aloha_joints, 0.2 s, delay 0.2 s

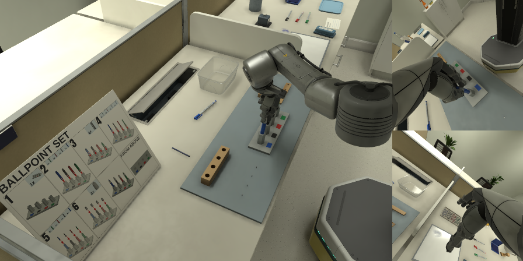R joints 62 76 -28 103 -106 89 -143, 604 -318 417, 0 0 -100, 100 0 0, 104, tips 9 -10 133, 25 112 135, 7 113 135, -11 113 131. L joints 63 69 -70 107 109 -63 -60, 570 279 137, 5 15 -99, 22 96 16, 4, tips 17 -39 134, 26 -58 135, 7 -59 135, -11 -46 60. Torso joints 715. Base. Camera 394 1126 865, 33 -65 -69, -89 -46 1
[1.102, 1.213, -1.223, 1.872, 1.894, -1.098, -1.045, 0.04, 0.017, -0.039, 0.134, 0.026, -0.058, 0.135, 0.007, -0.059, 0.135, -0.011, -0.046, 0.060, 1.089, 1.319, -0.497, 1.801, -1.849, 1.561, -2.492, 1.00, 0.009, -0.010, 0.133, 0.025, 0.112, 0.135, 0.007, 0.113, 0.135, -0.011, 0.113, 0.131, 0.715, 0.000, 0.000, 0.000]

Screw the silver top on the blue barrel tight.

[1.172, 1.044, -1.230, 1.722, 1.947, -1.576, -1.880, 0.00, 0.018, -0.050, 0.130, 0.025, -0.053, 0.133, 0.007, -0.053, 0.133, -0.012, -0.047, 0.060, 1.087, 1.319, -0.497, 1.803, -1.848, 1.560, -2.491, 1.00, 0.009, -0.010, 0.133, 0.025, 0.112, 0.135, 0.007, 0.113, 0.135, -0.011, 0.113, 0.131, 0.716, 0.000, 0.000, 0.000]
